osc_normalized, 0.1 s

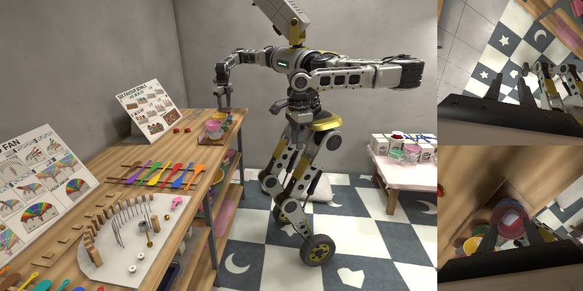R 332 -272 118, 1 0 -100, -88 -47 -1, 53. L 265 420 166, 0 0 -100, -15 -99 0, 32. Base. Camera 675 1127 552, -18 -89 -43, -97 24 -9

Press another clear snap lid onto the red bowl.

[0.000, 0.001, -0.016, 0.000, 0.000, 0.000, 0.21, 0.000, 0.000, 0.000, 0.000, 0.000, 0.000, 0.41, 0.000, 0.000, 0.000]
